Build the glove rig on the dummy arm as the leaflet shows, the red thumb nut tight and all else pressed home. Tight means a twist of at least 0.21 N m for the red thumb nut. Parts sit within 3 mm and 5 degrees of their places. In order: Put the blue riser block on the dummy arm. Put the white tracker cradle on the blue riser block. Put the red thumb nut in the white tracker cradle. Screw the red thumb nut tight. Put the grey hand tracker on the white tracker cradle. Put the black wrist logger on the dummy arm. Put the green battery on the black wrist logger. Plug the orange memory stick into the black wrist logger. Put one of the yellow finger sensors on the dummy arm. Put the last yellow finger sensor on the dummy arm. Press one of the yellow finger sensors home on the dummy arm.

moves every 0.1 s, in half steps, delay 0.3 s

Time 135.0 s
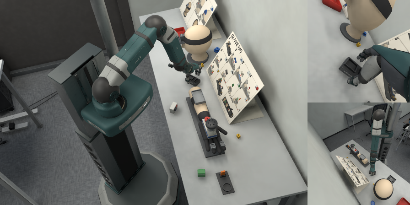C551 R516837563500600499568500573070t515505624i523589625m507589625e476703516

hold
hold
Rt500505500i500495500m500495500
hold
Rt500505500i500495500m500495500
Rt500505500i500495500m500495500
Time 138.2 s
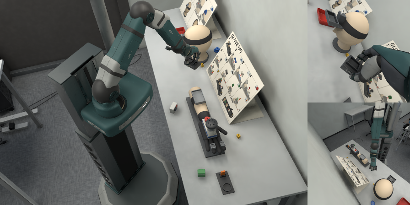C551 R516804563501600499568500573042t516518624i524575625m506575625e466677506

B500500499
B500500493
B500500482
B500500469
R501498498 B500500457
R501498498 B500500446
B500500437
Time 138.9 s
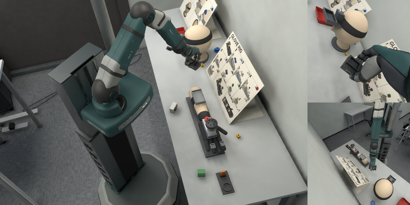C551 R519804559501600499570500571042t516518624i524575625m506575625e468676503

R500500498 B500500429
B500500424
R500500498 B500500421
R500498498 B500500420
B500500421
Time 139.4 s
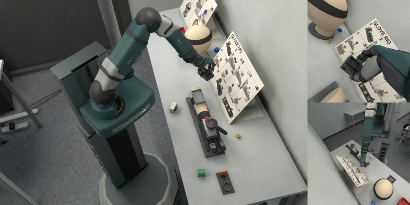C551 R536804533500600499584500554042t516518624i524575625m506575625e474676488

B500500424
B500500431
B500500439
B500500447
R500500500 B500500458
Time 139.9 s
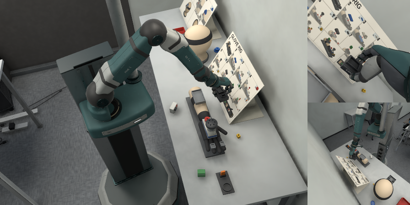C551 R549804498500600499595500530042t516518624i524575625m506575625e477676473

B500500470
R500500502 B500500483
R499498504 B497500494
R499498502 B485500500
B469500501
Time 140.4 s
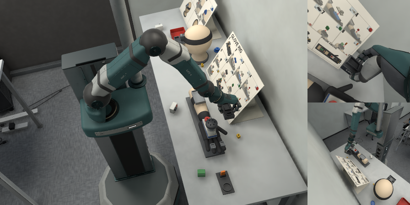C551 R552804472500600499599500513042t516518624i524575625m506575625e477677460

B455500501
B448500500
B448500500
B455500500
B469500500
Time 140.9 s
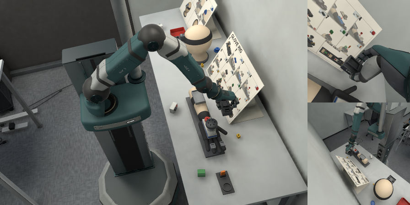C551 R549804486500600499599500512042t516518624i524575625m506575625e474676476

B485500500
hold
Rt501526493i498486497
hold
hold
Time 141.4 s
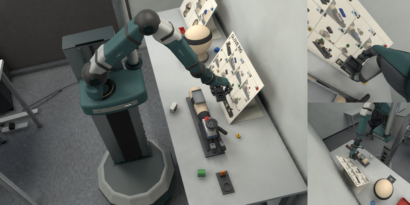C551 R546804502500600499599500512042t516518624i524575625m506575625e472676490

hold
hold
R481500505
R459500510500498500500
R434498516500494500500
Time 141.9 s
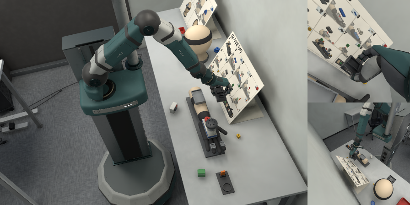C551 R546804502500600499599500512042t515518624i523575625m506575625e472676490

R416496520500492500500
R407496524500492500500
R409500524500492502500
R434514518500494502500
R461524509
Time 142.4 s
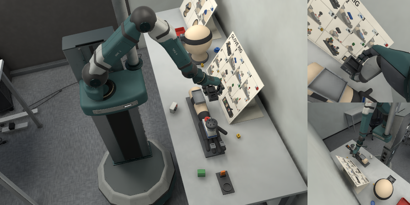C551 R534804505500600499599500516042t515518624i523575625m506575625e467672491

R485520506
R495508503
hold
hold
hold
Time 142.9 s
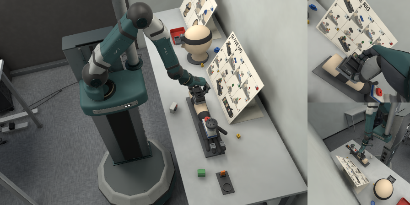C551 R520807508500600499598500520042t515518624i523575625m506575625e465670494

hold
hold
hold
R500500502
hold
hold
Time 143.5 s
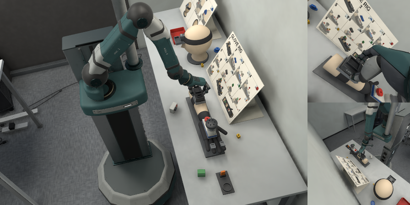C551 R519807508500600499598501520042t515518624i523575625m506575625e465670494

R500498500
hold
R500500500500500498500
R500502502501500496500
R499504502
R499504502
R500506500
R500508500
R500506500t500526494m500486495
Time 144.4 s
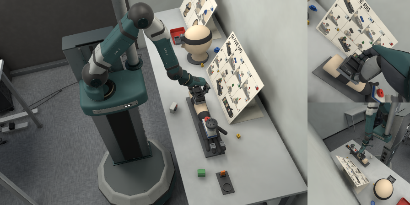C551 R520808509501600500598499520042t515518624i523575625m506575625e466671494

hold
hold
hold
hold
hold
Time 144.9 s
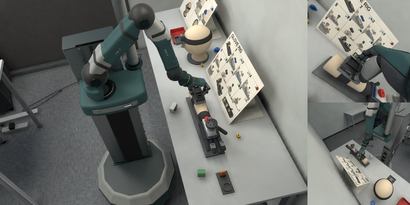C551 R520809509502600500598498520042t515517624i523574625m506574625e467672495

R498504500
R498506500
hold
hold
R499500502
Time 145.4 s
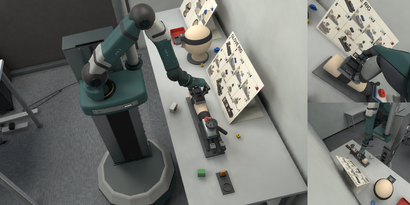C551 R520809509502600500598498520042t515517624i523574625m506574625e467672495

hold
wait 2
R498502500
R498504500
R499506502t502528493m500487496
R498508500
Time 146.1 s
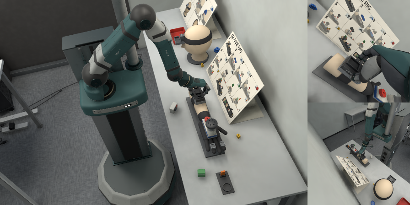C551 R520810509501600500598499520042t514517624i523574625m506574625e468673495

R498510500
R498510500
hold
hold
hold
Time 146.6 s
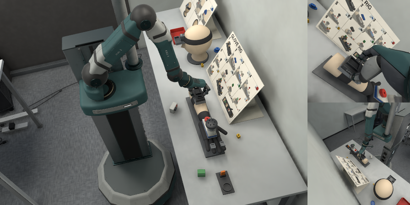C551 R520810509501600500598499520042t515517624i523574625m507574625e468673495

hold
hold
R499504502
R499498502
R499494502
R499490502
R499490502
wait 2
Rt501514498i500493499m500493498
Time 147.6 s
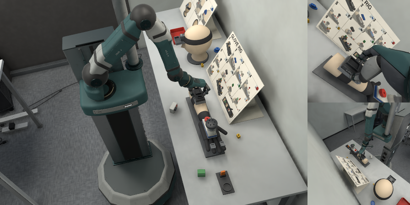C551 R520810509501600500598499520042t515517624i523574625m507574625e468673495

Rt500499500i500499500m500499500
Rt500498500i500502500m500502500
Rt500496500i500504500m500504500
Rt500492500i500509500m500509500
Ri500509500m500509500
Rt500496500i500505500m500505500
R500500500
R499486496
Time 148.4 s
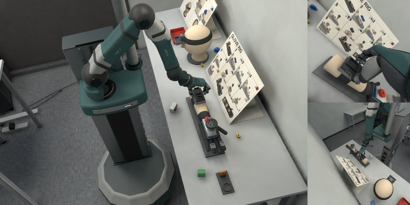C551 R520809509501600500598499520056t515511624i523581626m507581626e467672495

R500460490502504500500
R494440466506516499500
R488436431514532497500t500501500
R483440403517544494500
R481448387519550493500
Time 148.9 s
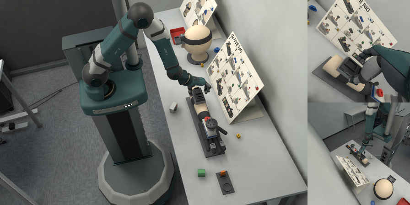C551 R520804508502600501598498517061t515508624i523585626m507585625e462667492

R480462381519554493500
R479476378519554491500
R478490374518554490500
R478502372518556490500
R478508372518554488500
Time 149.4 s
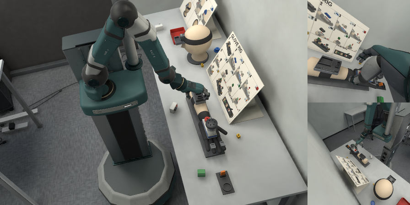C551 R516791486509599513598493480061t515509624i523585626m507585625e452659482

R478510374516554488500
R477516376515554486500
R475524378515552484500
R476540382514550482500
R478560390514548482500
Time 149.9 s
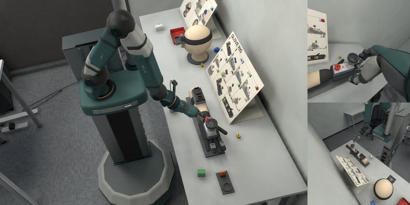C551 R511790455528594521576492435060t515509624i523585626m507585625e451660468

R479580402514544480500
R481594412514540480500
R483600420512536481500
R481600422512534481500
R482592434510530483500
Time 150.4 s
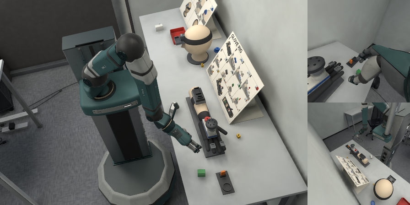C551 R506804426553583516537495407060t515509624i523585626m507584625e462679444

R485576456505520488500
R490552476502510493500
R493524489
hold
hold
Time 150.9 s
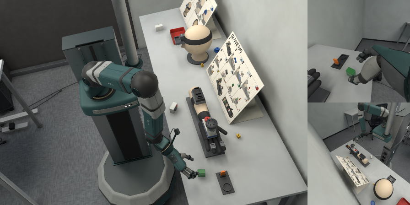C551 R504826411567574509513500401060t515509624i523585626m507584625e467703430

hold
R500500498500500500500
hold
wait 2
Rt500499500i500501500m500499500
Rt500495501i498506501m499488496
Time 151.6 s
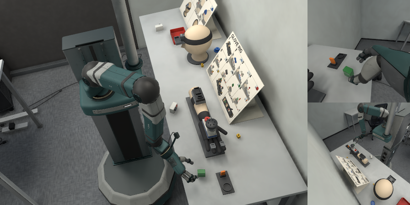C551 R503828410567574508512500401060t515509624i523585626m507584625e467704429

Rt500487500i495514500m498470481
Rt501483499i495515499m499464462
Rt501484498i494514497m501473459
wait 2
Rm500499494
Rm500500495
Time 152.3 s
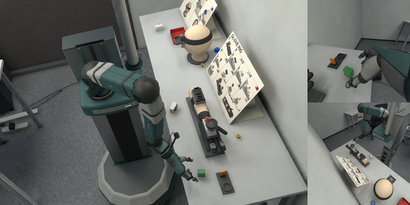C551 R503828410567574508512500401069t515490624i517603624m506545585e467704429

hold
hold
hold
hold
hold
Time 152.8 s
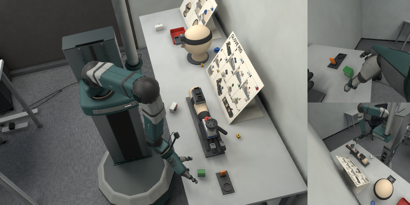C551 R503828410567574508512500401072t515488623i515605623m506543574e467704429

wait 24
Rt500514501i500484502
Rt500517501i500481502
Ri500484501
Rt500512500i500488500
Rt500514500i500488500
Rt500508500i500495500m500500499
Rt500502500i500498500m499500500
Rt500503500i500498500m499500500
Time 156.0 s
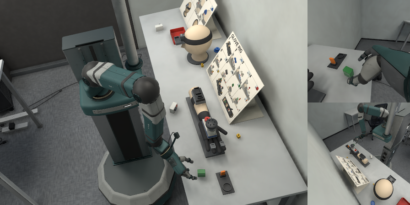C551 R503828410567574508512500401044t516505624i515585625m506543574e467704429

Rm500500501
Rm501500500
Rt500507499i500492499m501500499
Rt500501500i500499500m500501500
R507504502m499500500
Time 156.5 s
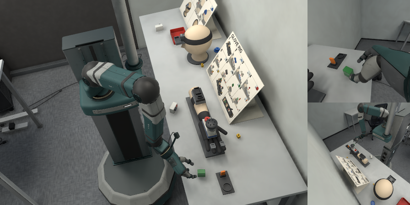C551 R503828410567574508512500401029t515516624i515577625m506543574e467704429

R522512505500496500500m500500501
R534520506500494500500
R538524505500494500500
R533526502500494500500
R521530503
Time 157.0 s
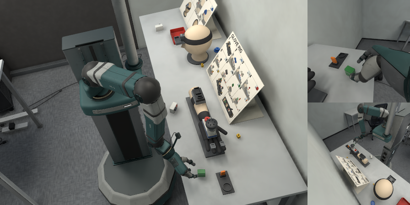C551 R506830410567574510514500401027t515517624i515576625m506544574e468705430

R511530502500498500500
R504530501
R500524500
hold
hold
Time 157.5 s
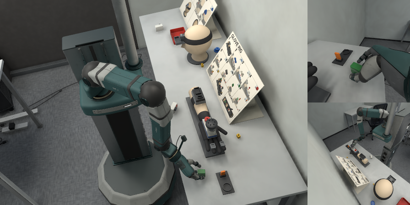C551 R513837411567574512518500402028t515517624i515576625m506544575e472712431

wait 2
Rt500504500i500496500
Rt500505500i500495500
R500500500t500505500i500495500
Rt500504500i500495500
Rt500504500i500495500
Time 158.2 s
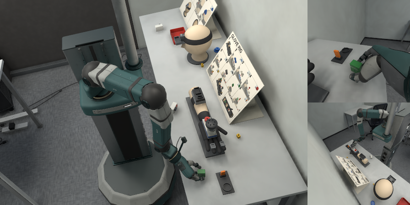C551 R512839411567574512518500402027t515518624i515575625m506544575e472715431

Rt500504500i500495500
Rt500504500i500495500
Rt500504500i500495500
Rt500504500i500494500
Rt499504500i500494500
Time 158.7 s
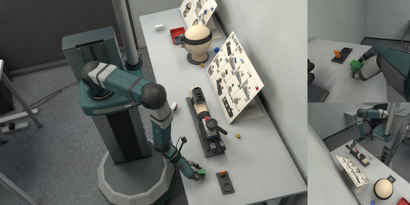C551 R512840411567574512518500402015t516525624i516567626m507544575e472715431

Rt500501499i500497499
Rt500504499i500496498m500500498
Rm500500497
R502502500498496507500t501506499i501495499
R502502500495490515500m500500497
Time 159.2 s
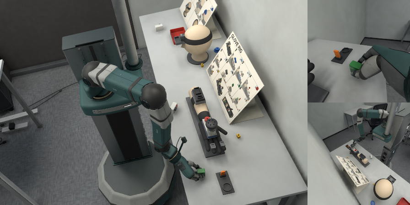C551 R512839411567574512518500402011t515527624i515562626m507544575e472715431

R504500499493484524500
R506500499492480529500t499505499m500500497
R506500499491476531500
R506500499489472531500
R506500501486466534500
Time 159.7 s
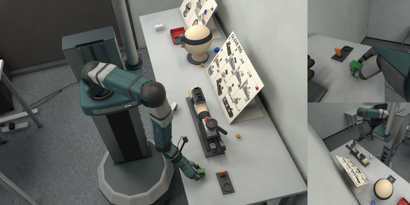C551 R513840411556582514526500403010t517528624i516562626m507544570e471710432

R506500501484460535500
R506500501481458533500
R507500502480456529500
R505500503479456525500
R505500505479456524500
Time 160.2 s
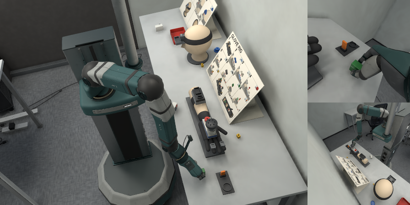C551 R513840411529595516550499413010t517528624i516562626m507544569e471704434

R503500505480460519500
R503500503481466515500
R502502501488478509500
hold
hold
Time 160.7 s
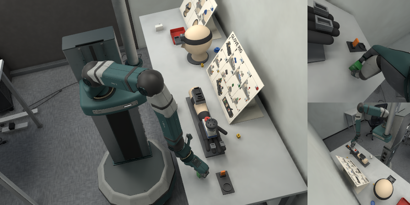C551 R513840411501600501580500441010t516528624i516562626m507544569e471701436

R500500500500500500500
Rt500502500i500498500
Rt500499500i500501500
Rt500497500i500503500
Rt500495500i500505500
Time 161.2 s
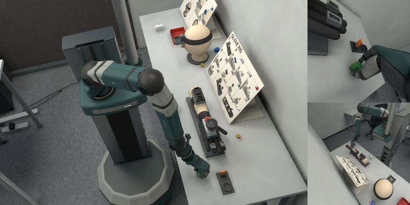C551 R513840411498600497584500446010t515528624i516562626m507544569e471701436

Rt500488500i500515500m500500502
Rt500492500i499512500
Rm500500502
Rm500500504
hold
hold
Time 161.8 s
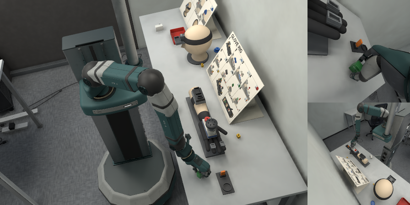C551 R513840411498600497584500446026t515518625i515574626m507544570e472701436

R498492500505508497500
R498484500510518491500
R498484499508516492500
R498492499503508497500
hold
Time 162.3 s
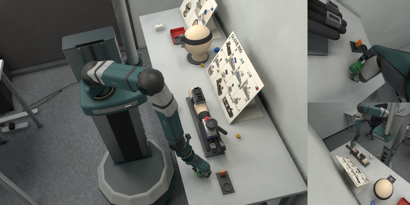C551 R513839411499600500582500443028t515517624i515576626m507544574e471700436

hold
hold
R498500499507512494500
R495502497512522491500
R495502497508518492500
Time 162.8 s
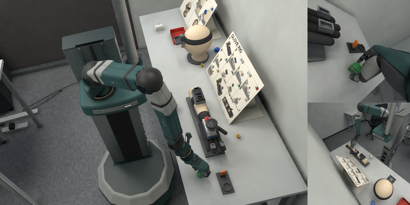C551 R513837411502600503579500438028t515517624i515576626m507544574e471699436

hold
hold
R500500500500500500500
Rt500506500i500493500
hold
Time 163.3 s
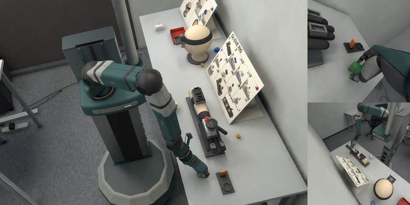C551 R513838411508599508572500430028t515517624i515576626m507544574e470700436

Ri500493500
Rt500505500i500492500
Rt500504500i500493500
Rt500504500i501492500
Rt500505500i501492500
Rt500505500i501492500
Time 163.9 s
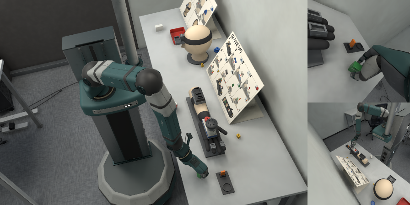C551 R513838411508599508572500430018t515523625i515568626m507544574e470700436

Rt500501500i500496499
Rt500506498i501492497m500500499
Rt501511496i502488495m500500497
Rt501515496i502486495
Rm500500497
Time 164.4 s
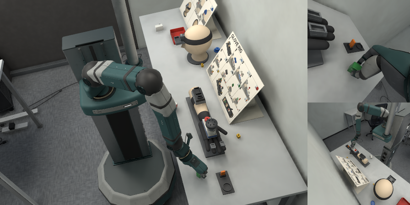C551 R513837411508599508572500430011t515527625i515560627m507544574e470700436

Rt501515496m500500497
Rm500500497
Rm500500497
hold
R498496500t501514497m500500497
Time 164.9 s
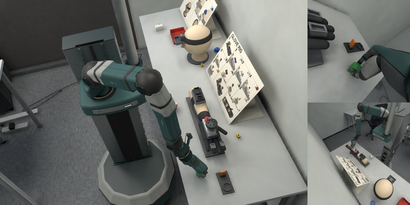C551 R513838411508599508572500430009t515527624i516559626m507544569e470700436

R498486500
R498476500m500500497
R498472500
R500474500m500501498
R500484500
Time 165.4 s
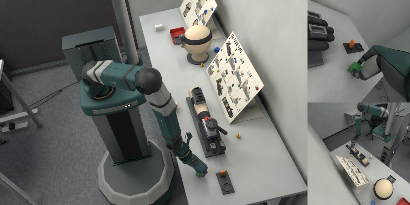C551 R512835411508599508572500430009t515527624i516559626m507544565e469697436

hold
hold
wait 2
B504500500
B516500500
B529500500
